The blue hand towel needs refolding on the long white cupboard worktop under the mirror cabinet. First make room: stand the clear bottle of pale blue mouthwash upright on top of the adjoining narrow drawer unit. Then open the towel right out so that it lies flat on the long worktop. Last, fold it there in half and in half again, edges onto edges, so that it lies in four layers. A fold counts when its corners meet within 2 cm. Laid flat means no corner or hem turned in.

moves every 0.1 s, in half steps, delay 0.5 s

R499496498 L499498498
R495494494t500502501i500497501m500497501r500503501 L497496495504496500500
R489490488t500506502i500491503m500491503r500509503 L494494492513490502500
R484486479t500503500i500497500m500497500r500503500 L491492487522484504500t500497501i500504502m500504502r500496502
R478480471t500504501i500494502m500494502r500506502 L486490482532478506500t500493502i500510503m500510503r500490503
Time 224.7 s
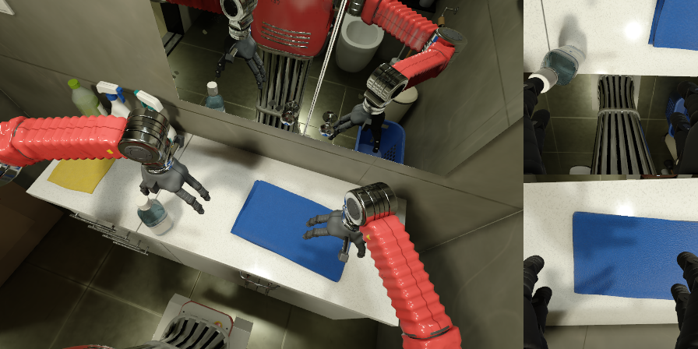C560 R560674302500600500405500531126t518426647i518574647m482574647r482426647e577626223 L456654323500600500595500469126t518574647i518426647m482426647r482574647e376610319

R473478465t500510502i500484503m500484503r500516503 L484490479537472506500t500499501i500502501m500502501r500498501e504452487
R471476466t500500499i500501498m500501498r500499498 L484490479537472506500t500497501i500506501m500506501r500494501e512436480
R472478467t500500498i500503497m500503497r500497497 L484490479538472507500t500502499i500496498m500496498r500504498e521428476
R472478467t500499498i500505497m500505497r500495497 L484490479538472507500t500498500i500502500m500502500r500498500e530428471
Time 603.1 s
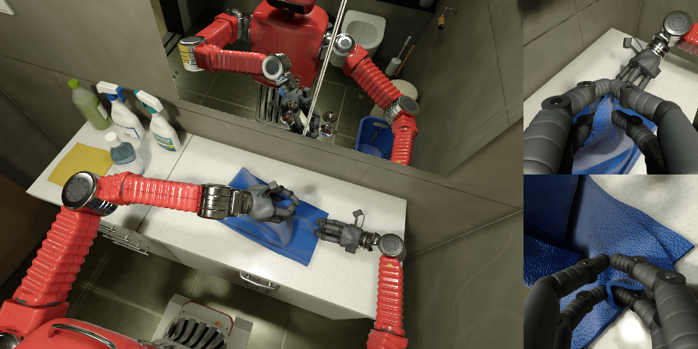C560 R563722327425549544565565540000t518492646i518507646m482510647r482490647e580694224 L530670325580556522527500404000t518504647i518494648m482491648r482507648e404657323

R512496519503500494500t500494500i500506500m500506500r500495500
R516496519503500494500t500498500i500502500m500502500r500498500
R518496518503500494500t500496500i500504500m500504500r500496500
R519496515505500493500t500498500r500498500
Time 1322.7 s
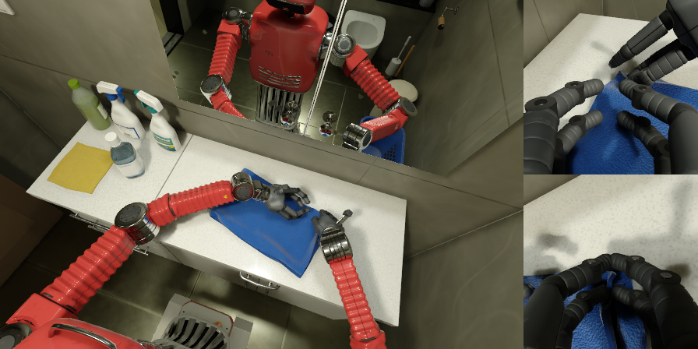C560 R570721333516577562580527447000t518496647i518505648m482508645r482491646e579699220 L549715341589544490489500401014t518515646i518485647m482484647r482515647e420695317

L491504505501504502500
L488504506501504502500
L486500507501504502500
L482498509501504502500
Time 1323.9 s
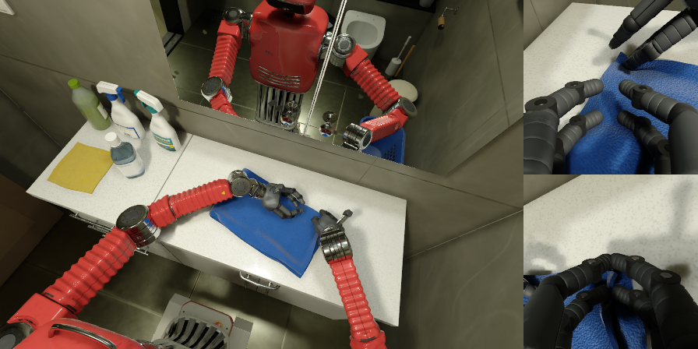C560 R570721333516577562580527447000t518496647i518505648m482508645r482491646e579699220 L545720343588546484482500402014t518515646i518485647m482485647r482515647e420698317

L478498514501504502500m500499500
L476498515501506502500
L476496515501506502500r500499499
L476498515501504502500
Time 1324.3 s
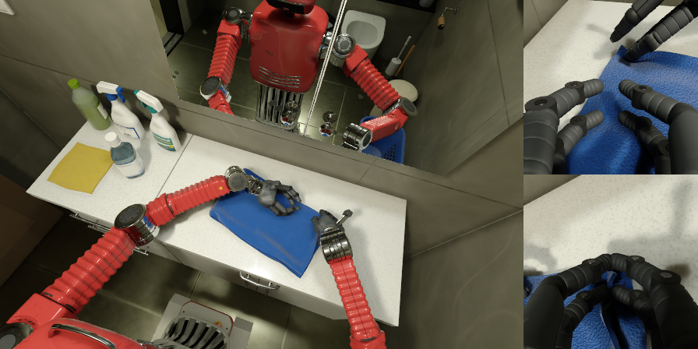C560 R570721333516577562580527447000t518496647i518505648m482508645r482491646e579699220 L542720345586547482479500402014t518515646i518485647m482485647r482516647e419698317

L476498515502504504500
L478498514
L480496513499504503500
L483498511
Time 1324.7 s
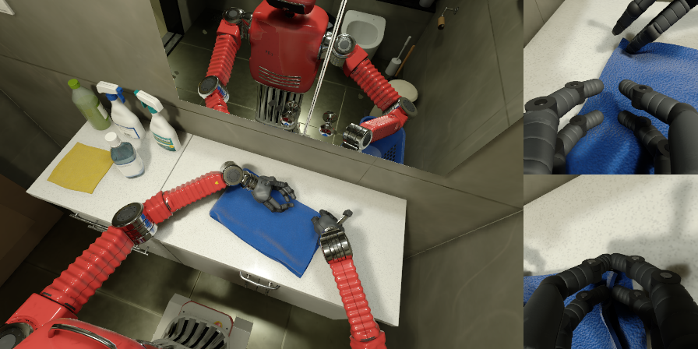C560 R570721333516577562580527447000t518496647i518505648m482508645r482491646e579699220 L536720349585547478476500403014t518515646i518485647m482485647r482516647e417698318

L491498505501502502500
hold
Lr500499500
hold
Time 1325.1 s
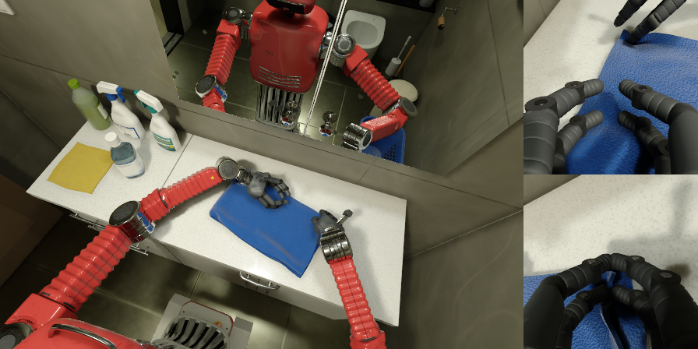C560 R570721333516577562580527447000t518496647i518505648m482508645r482491646e579699220 L532720352584549477473500404014t518515646i518485647m482485647r482515646e415697319

hold
hold
hold
Lr500500501
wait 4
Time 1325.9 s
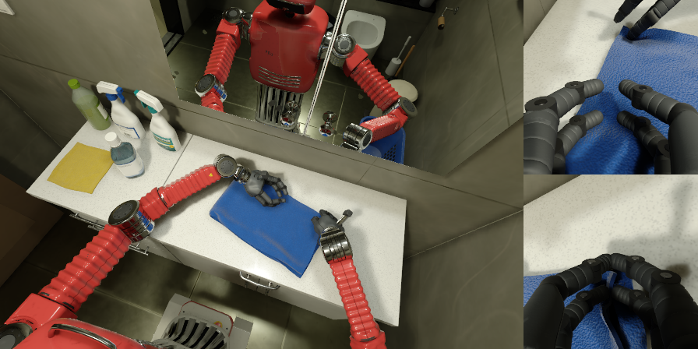C560 R570721333516577562580527447000t518496647i518505648m482508645r482491646e579699220 L530720353583550475472500404014t518515646i518485647m482485647r482515647e415696319

L500498500
hold
Lr500501499
Lm500500501
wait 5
Lm500500499
hold
hold
Lr500500501
hold
Lr500499501
hold
Lm500499500
hold
hold
Lr500500499
hold
hold
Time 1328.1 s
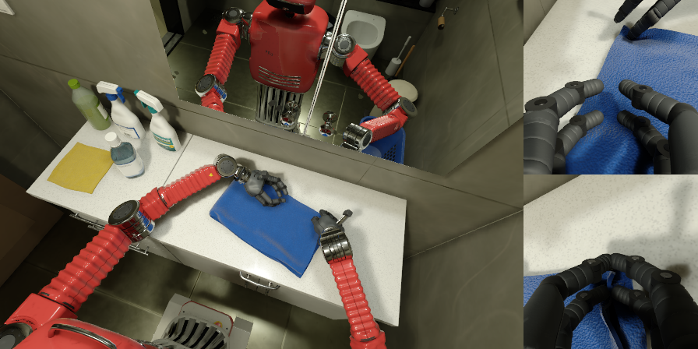C560 R570721333516577562580527447000t518496647i518505648m482508645r482491646e579699220 L530720353583550475472500404014t518515646i518485647m482485646r482515647e415696319

Lm500500501
hold
hold
hold
hold
hold
hold
hold
Lm500500499
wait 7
Lm500500501r500500501
hold
hold
hold
Lm500499500
R500502500 Lr500500499
R500500500 L495498503
L489498506
R499500498500500500500 L483498511501498502500
L480498513502498504500
L476498515502498504500
L474498516500498504500
L474498516m500500499
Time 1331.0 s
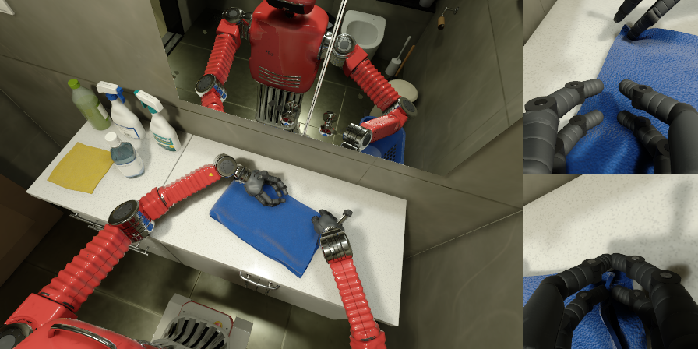C560 R570721333516577562580527447000t518496647i518505648m482507645r482491646e579699221 L530720353583550475472500404014t518515646i518485647m482485647r482515647e415696320

L476496515501498502500
L476498515502498504500
L476498515500498504500
L476498515500498504500
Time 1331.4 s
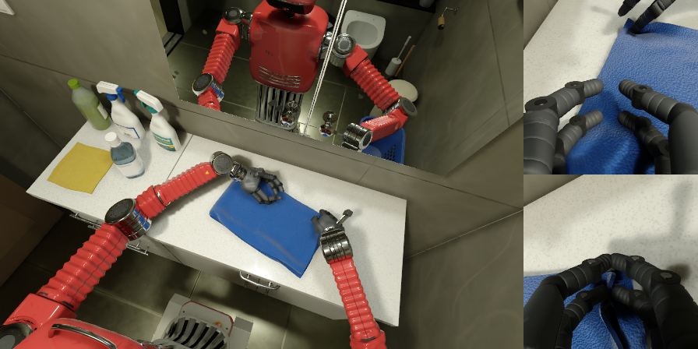C560 R569721333515577562580527447000t518496647i518505648m482507645r482491646e579699221 L527720355583551477473500404014t518515646i518485647m482484647r482515646e411696321

L474498516
L474498516502498504500m500499501
L474498516502498504500r500499500
L474498516502498504500
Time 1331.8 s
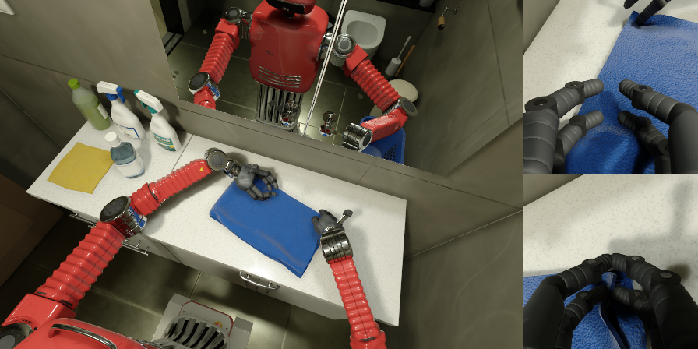C560 R569721333515577562580527447000t518496647i518505648m482507645r482491646e579699221 L521720359582554478474500403014t518515646i518485647m482485646r482515646e408695322

L474500516502498504500m500499501
L478500514500498504500r500498500
L480498513500496504500
L480498513
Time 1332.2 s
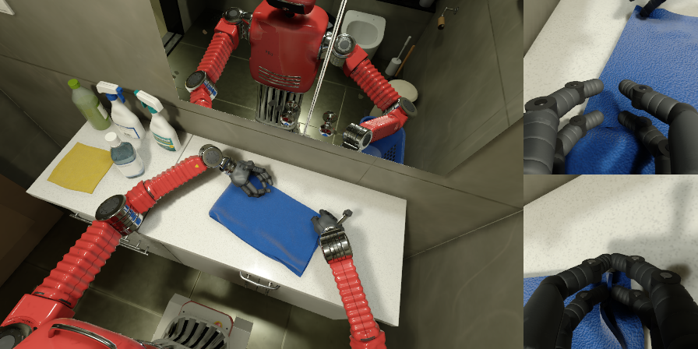C560 R569721333515577562580527447000t518496647i518505648m482507645r482491646e579699221 L517720362581555479475499403014t518515646i518485647m482485646r482516647e405695323

L479498511501498502500r500498499
L479498511501498502500r500498499
L480498513502496504500
L481496512
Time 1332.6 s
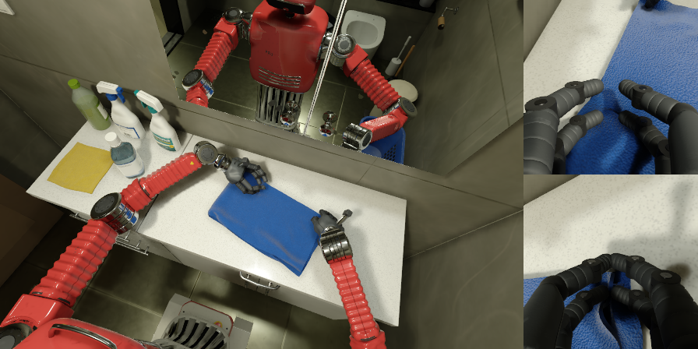C560 R569721333515577562580527447000t518496647i518505648m482507645r482491646e579699221 L511720366579558481477500403014t518515646i518485647m482485647r482516647e402694324

L481496512502498504500
L480498513500498504500m500500499
L480498510500496504500
L484498508
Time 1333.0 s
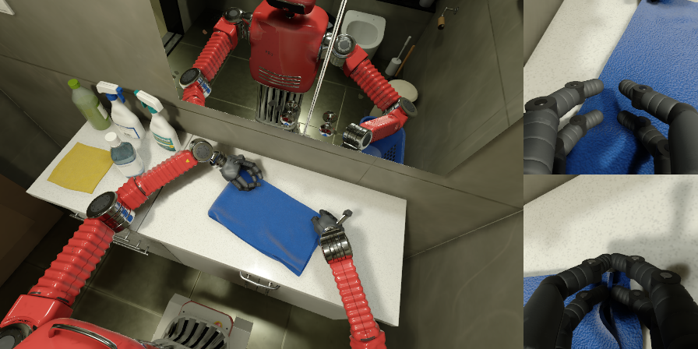C560 R569721333515577562580527447000t518496647i518505648m482507645r482491646e579699220 L507720368579559483479499402014t518515646i518485647m482485647r482515647e398694325

L486498507501496502500
L487498509502496504500
L487498509500496504500r500500499
L484498508500496504500m500499501r500501500
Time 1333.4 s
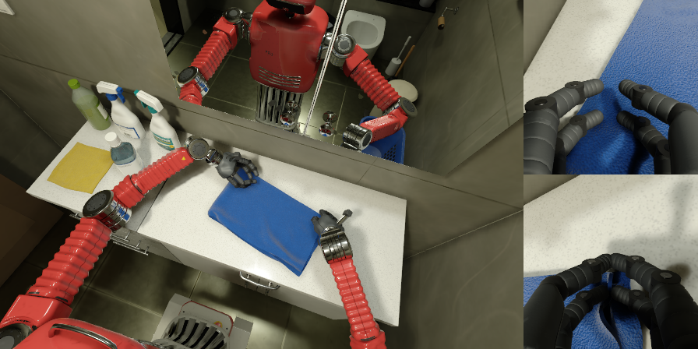C560 R569721333515577562580527447000t518496647i518505648m482507645r482491646e579699220 L503720372578561485481500402014t518515646i518485647m482485647r482514646e396693326

L484498508
L486496507502498504500
L488496508502496504500
L487498509500496504500m500499500r500499500
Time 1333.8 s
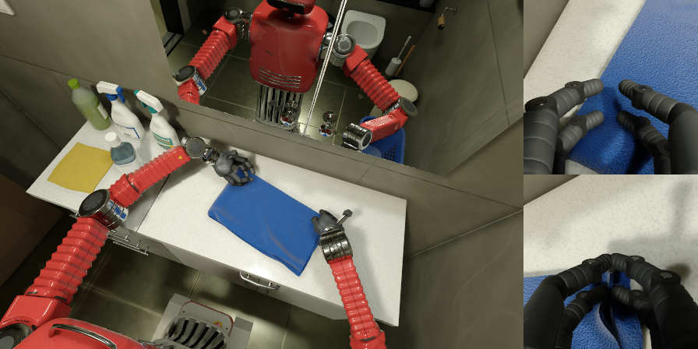C560 R569721333515577562580527447000t518496647i518505648m482507645r482491646e579699220 L500720374577563488484500401014t518515646i518485647m482485646r482514646e394692326

L484498508500496504500
L484498508
L486498507501498502500m500498501
L487498509501496502500
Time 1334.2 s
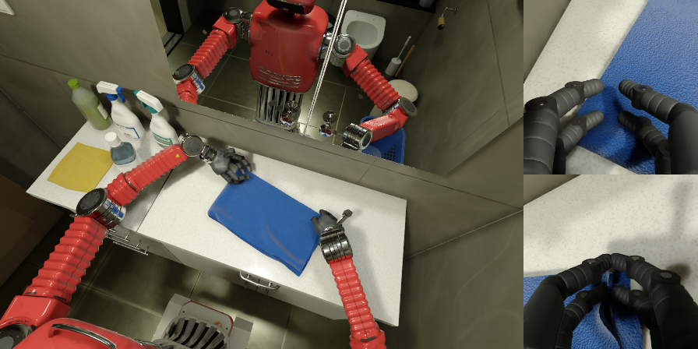C560 R569721333515577562580527447000t518496647i518505648m482507645r482491646e579699220 L497720375576564489486499401014t518515646i518485647m482485647r482515646e392691327

L486496507502496504500
L486496507
L486496507499496503500r500498500
L487498509499496503500m500501499
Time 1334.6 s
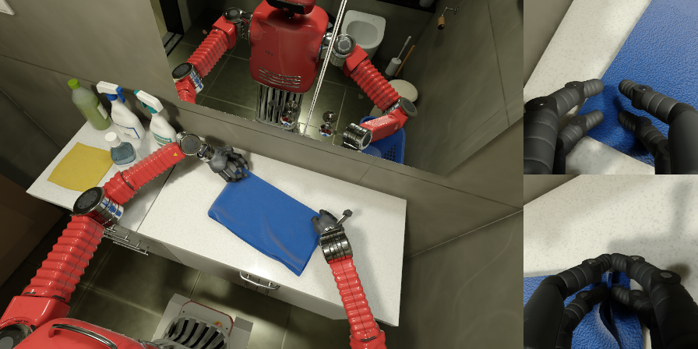C560 R569721333515577562580527447000t518496647i518505648m482507645r482491646e579699220 L494720378574567492489500401014t518515646i518485647m482485646r482516647e391690327

L488494506501496502500
L487486505501496502500
L487476500500496500500r500501500
L488466495500496500500
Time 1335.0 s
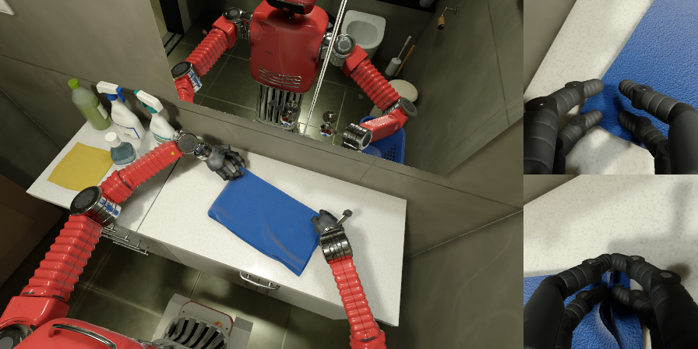C560 R569721333515577562580527447000t518496647i518505648m482507645r482491646e579699220 L491720380573568494491500400014t518515646i518485647m482484647r482516647e389690327

L490462494500494500500
L501464488
L513472482501498497500
L533478472499500494500
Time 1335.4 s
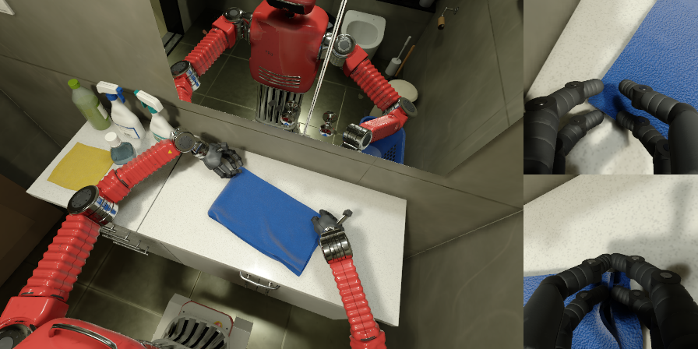C560 R569721333515577562580527447000t518496647i518505648m482507645r482491646e579699220 L488720382572569496495500400014t518515646i518485647m482485646r482514647e387689328

L550482463500500491500
L561484457500502491500
L561486457500504491500e524498499
Re502494499 L559486458500504491500
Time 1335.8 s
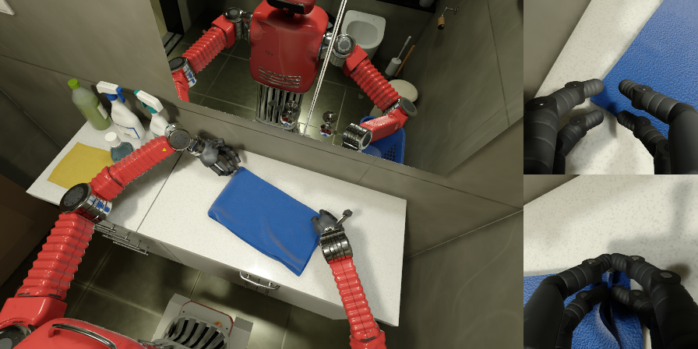C560 R569721333516577562580527447000t518496647i518505648m482507645r482491646e579699220 L487713381572569498498500400014t518515646i518485647m482485646r482515647e384686328

L561486457500502491500
L563486456500502491500
L562486459500504491500
L560486460500504491500
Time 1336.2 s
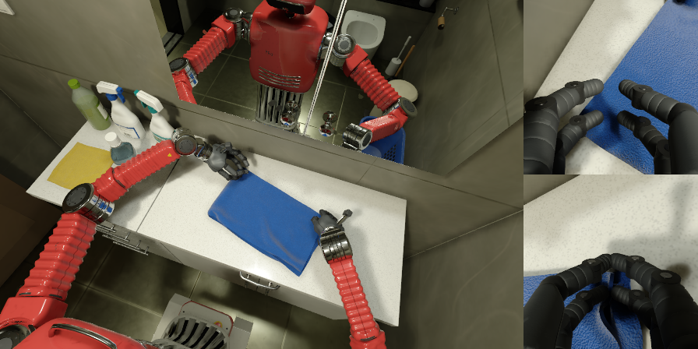C560 R569721333515577562580527447000t518496647i518505648m482507645r482491646e579699220 L496710374576565498498500400014t518515646i518485647m482485646r482515647e386686328

L559486458500502491500
L559486458500502491500
L553488463500502491500
L536492474
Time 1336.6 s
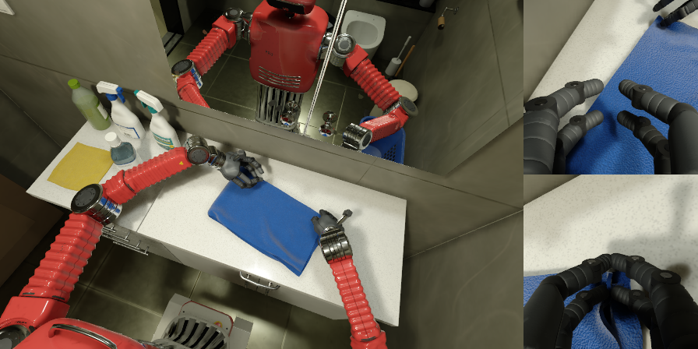C560 R569721333516577562580527447000t518496647i518505648m482507645r482491646e580698220 L510707365579561496496499400014t518515646i518485647m482485646r482515647e393686327

L519494485500500496500
L506494495
hold
hold
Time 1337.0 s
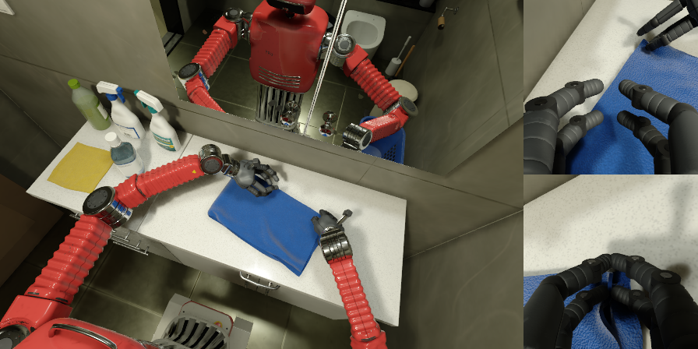C560 R569721333516577562580527447000t518496647i518505648m482507645r482491646e580698220 L523705356583556494493499400014t518515646i518485647m482485646r482515647e401687326

hold
hold
hold
hold
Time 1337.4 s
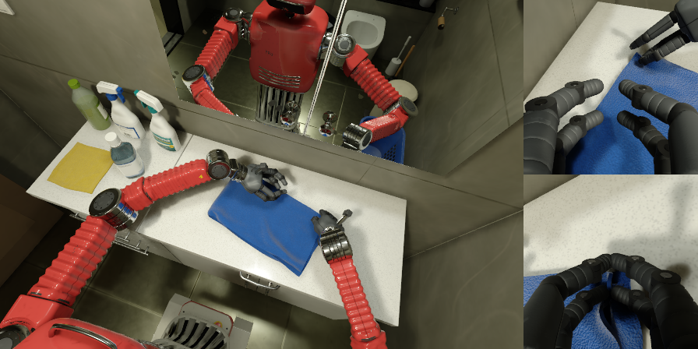C560 R569721333515577562580527447000t518496647i518505648m482507645r482491646e580698220 L528704353585553494493500400014t518515646i518485647m482485646r482515647e404687325

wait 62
R499498498499500498500
R499498498498500496500
R500498500497500495500
R500496500496500493500
R499498498494500492500
R499498498494500492500i500462473m500468480
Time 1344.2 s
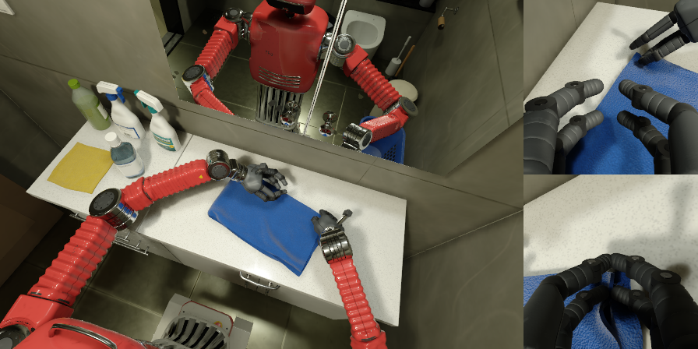C560 R569721333516577562580527447000t518496647i518505648m482507645r482491646e580698220 L528704353585553494493500400014t518515646i518485647m482485646r482515647e404687325

R501498497496500493500t500519488i500471481m500475486r500527484
R501498497497500495500t500507496i500487493m500488496r500514495
R503498496498500496500t500494500i500504499m500502501r500500499
R503498496498500496500t500497500i500502499m500500501r500502500
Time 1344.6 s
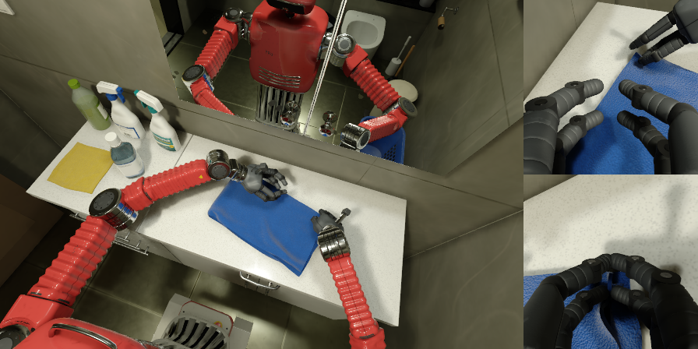C560 R570721333519578560581522446000t518496647i518505648m482507645r482491646e579698222 L528704353585553494493500400014t518515646i518485647m482485646r482515647e404687325

R503498496497500495500t500495500i500505499m500504501r500500499
Rt500498500i500502500m500503501r500502499
R501498497498500496500t500495500i500505500m500507501r500499499
R503498496498500496500t500498500i500502500m500504501r500501499
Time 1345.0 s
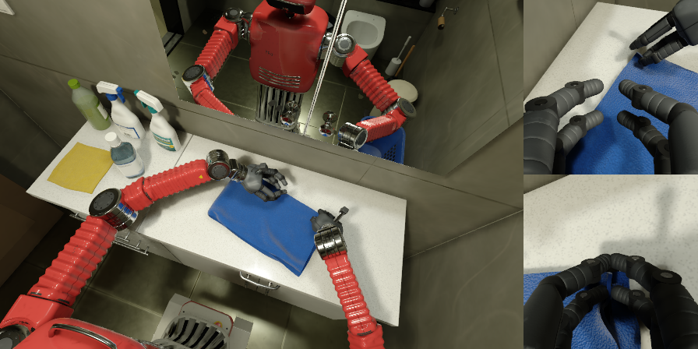C560 R570721333522579558582517446000t518495647i518506647m482508646r482490647e579698224 L528704353585553494493500400014t518515646i518485647m482485646r482515647e404687325

R503498496497500495500t500496500i500505500m500508500r500497499
R503498496t500499500i500502500m500505500r500499500
R503498496496500497500t500495500i500505500r500496500
R503498496496500497500t500498500i500502500m500499500r500498500
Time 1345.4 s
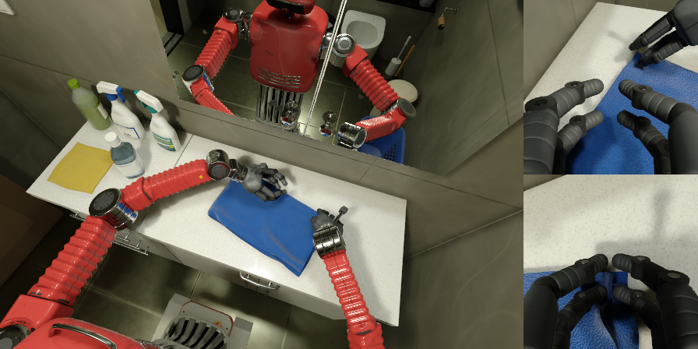C560 R570721333524579556583514445004t518490647i518510646m482510646r482488647e579698224 L528704353585553494493500400014t518515646i518485647m482485646r482515647e404687325

R501498497498500496500t500495500i500505500m500502500r500495500
R503498496498500496500t500498500i500502500m500501500r500497500
R503496496498500496500t500495500i500505500m500504500r500494500
R503496496t500499500i500502500m500502500r500497500
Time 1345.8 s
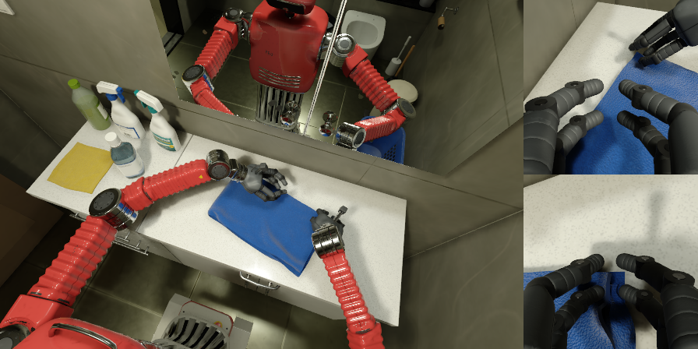C560 R571721332526579555583511445011t518486647i518513646m482517647r482485646e579697225 L528704353585553494493500400014t518515646i518485647m482485646r482515647e404687325

R503498496498500496500t500496500i500505500m500504500r500494500
R503498496t500498500i500502500m500502500r500497500
R504496498498500496500t500495500i500505500m500505500r500494500
R503496496498500496500t500498500i500502500m500502500r500497500
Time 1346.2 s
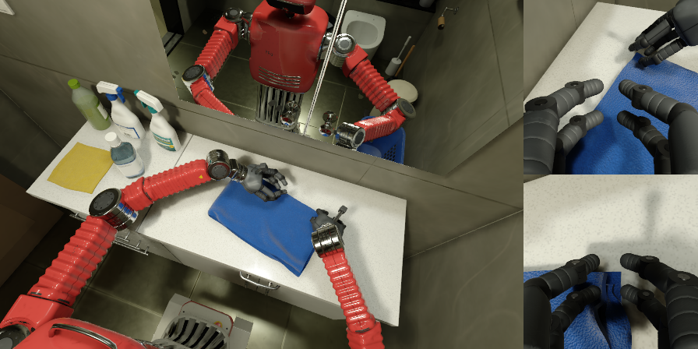C560 R572722332528580553583508445020t518482647i518517646m482518647r482480646e579697225 L528704353585553494493500400014t518515646i518485647m482485646r482515647e404687325

R503496496497500495500t500496500i500505500m500505500r500494500
R503496496496500493500t500498500i500502500m500502500r500496501
R503496496496500493500t500495500i500505500m500505500r500494500
R503496496496500493500t500498500i500502500m500502500r500497501
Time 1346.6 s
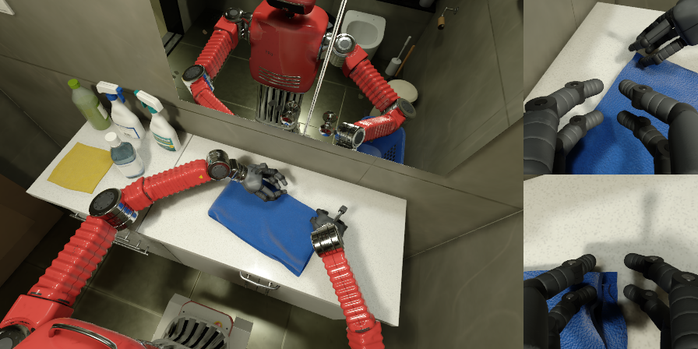C560 R572721332529580553583506445027t518478647i518521647m482521647r482476646e579697225 L528704353585553494493500400014t518515646i518485647m482485646r482515647e404687325

Rt500496500i500505500m500505500r500494500
R501496497498500496500t500495500i500505500m500505500r500494500
Rt500496500r500494500
hold
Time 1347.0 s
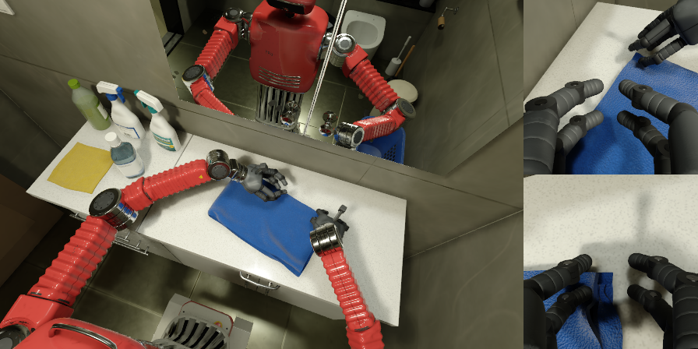C560 R573721331533580551583501445035t518474647i518525647m482525647r482471646e579697226 L528704353585553494493500400014t518515646i518485647m482485646r482515647e404687325

hold
Rr500498501
Rt500499500i500501500m500501500
R500496500501500502500r500499501
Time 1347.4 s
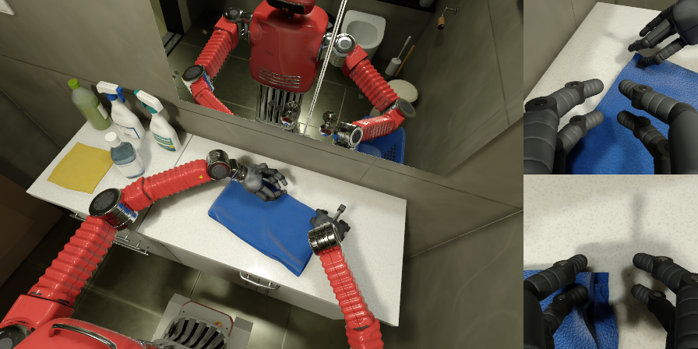C560 R574721331535580549583497445046t518469647i518531647m482531647r482466646e578696227 L528704353585553494493500400014t518515646i518485647m482485646r482515647e404687325

R500494500t500498500i500502500m500502500r500499500
R499492498502500504500
R499490498504500507500i500502500m500502500
R499490498505500506500t500499500
R499490498505500506500t500498500i500502500m500502500r500499500
R498490496506500508500i500502500m500502500
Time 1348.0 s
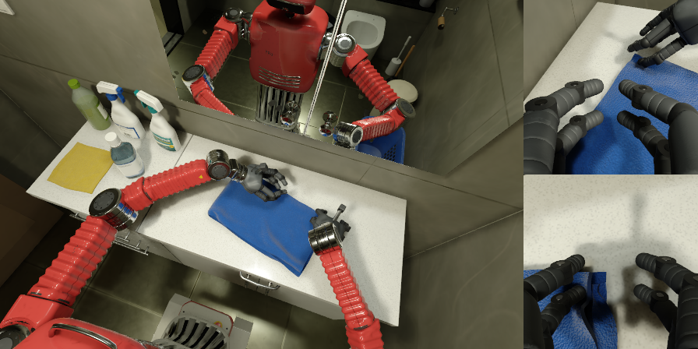C560 R574721331535580549583498445050t518467647i518533647m482533647r482464647e578696227 L528704353585553494493500400014t518515646i518485647m482485646r482515647e404687325

R498490496508500512500
R499492494511500512500t500497500i500503500m500503500r500498500
R498492492514500513500t500498500i500502500m500502500r500499500
R497492490515502515500t500496500i500504500m500504500r500496500
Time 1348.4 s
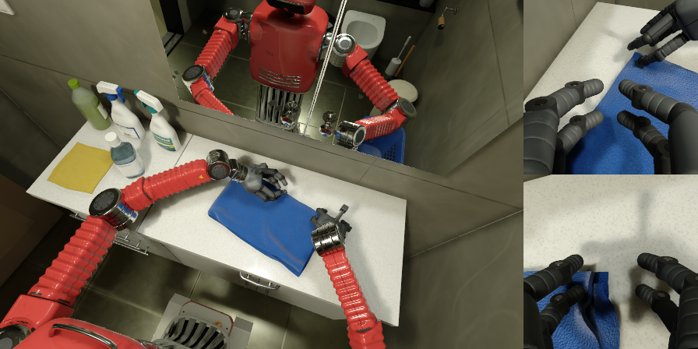C560 R573719331531580551583503445053t518466647i518534647m482534647r482464647e579696226 L528704353585553494493500400014t518515646i518485647m482485646r482515647e404687325

R497492490515502515500t500499500i500502500m500502500r500499500
R498494492513500516500t500496500i500505500m500505500r500496500
R498494492513500516500t500499500i500502500m500502500r500499500
R498494492515500515500t500495500i500505500m500505500r500495500
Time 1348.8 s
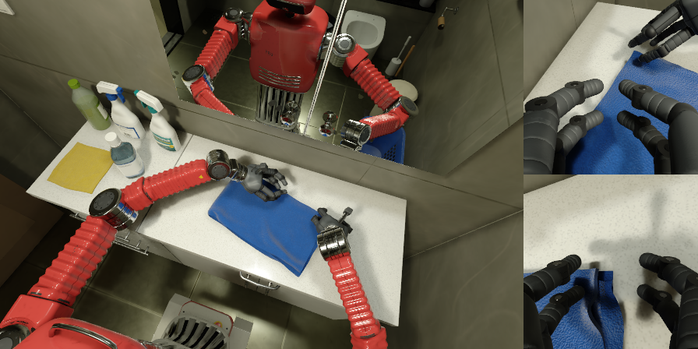C560 R573718330525578557583513445058t518463647i518537647m482537647r482463647e580696222 L528704353585553494493500400014t518515646i518485647m482485646r482515647e404687325

R498494492514500513500
R499496494507500510500
R498496496505500504500
hold
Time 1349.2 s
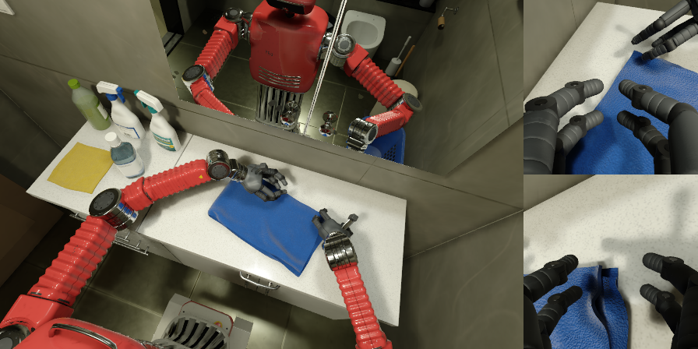C560 R572717329517575564580528447065t518460647i518540647m482540647r482460647e581696216 L528704353585553494493500400014t518515646i518485647m482485646r482515647e404687325

hold
hold
R499496498
hold
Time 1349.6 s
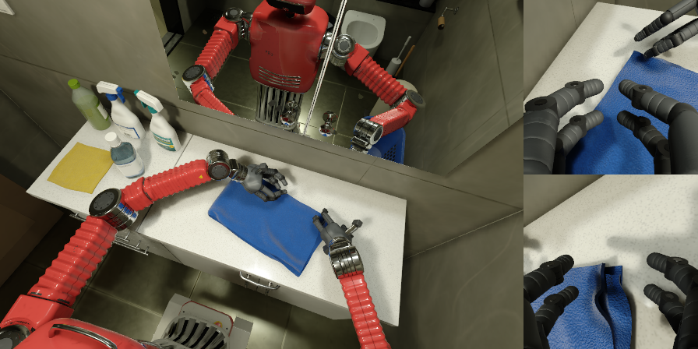C560 R572716328511571569577538449072t518456647i518544647m482544647r482456647e582696210 L528704353585553494493500400014t518515646i518485647m482485646r482515647e404687325

hold
R498496496503502496500t500499500i500501500m500501500r500499500
R495496494505504493500t500498500i500502500m500502500r500498500
R491494491509506486500t500498500
R489492488511506483500
R488494486513506482500t500498500i500503500m500503500r500497500
R488494486513508482500i500502500m500502500r500498500
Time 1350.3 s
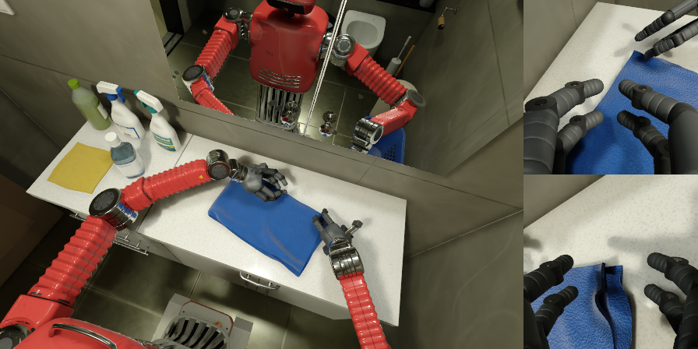C560 R572716328511571570577538449072t518456647i518544647m482544647r482456647e582696209 L528704353585553494493500400014t518515646i518485647m482485646r482515647e404687325

R487492489511508483500t500497500i500503500m500503500r500497500
R488492490511506486500
R495496494509502491500
R497498495504502495500
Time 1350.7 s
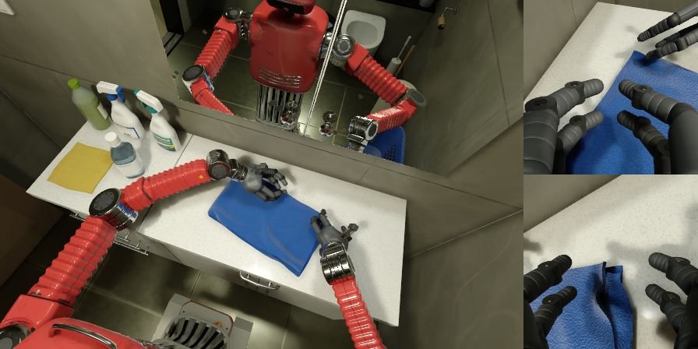C560 R571716327520565573578535448076t518454647i518546647m482545647r482454647e582696207 L528704353585553494493500400014t518515646i518485647m482485646r482515647e404687325

hold
hold
hold
R498496501497500499500t500501500i500499500m500499500r500501500 L503504494500502500500
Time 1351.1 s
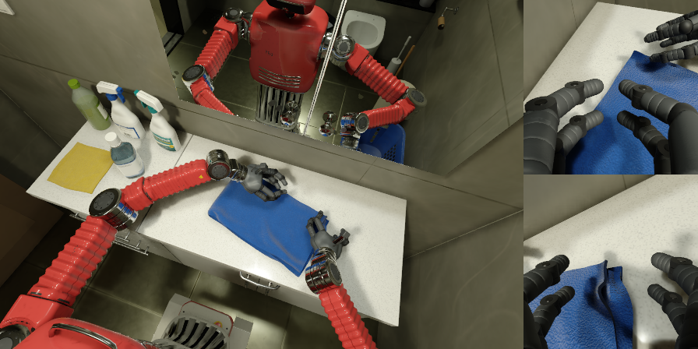C560 R569714325531555577580529447081t518451647i518548647m482548647r482452647e582697205 L528704353585553494493499400014t518515646i518485647m482485646r482515647e404687325

R496494502496498497500t500503500i500498500r500502500 L507514487501504497500
R494494505493498495500t500501500i500499500m500500499r500501500 L511526483500504496500
R494492505492500493500t500506500i500491500m500492500r500509500 L514532479500504496500
R492492506490500494500t500500499i500499500m500499500r500501500 L515534477500504496500
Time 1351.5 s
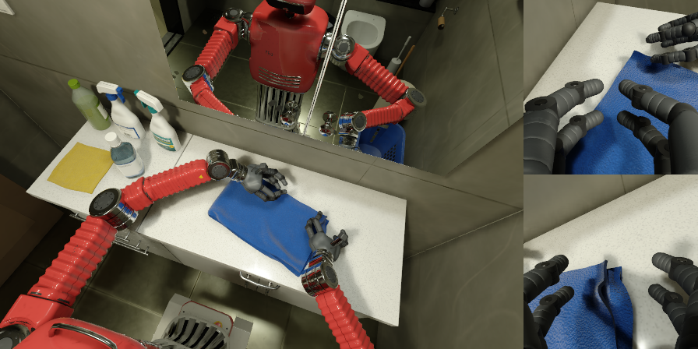C560 R568715324533553578580529447082t518451647i518549647m482549647r482451647e582697204 L528704353585553494493500400014t518515646i518485647m482485646r482515647e404687325

R492492506491500496500t500503500i500496500m500497500r500503500 L513534477500504496500
R491492505490500494500t500503500i500496500m500496500r500504500 L511532483500504496500
R490490507492500493500t500505500 L508528489
R492492506492500493500t500505500i500495500m500495500r500505500 L503524494
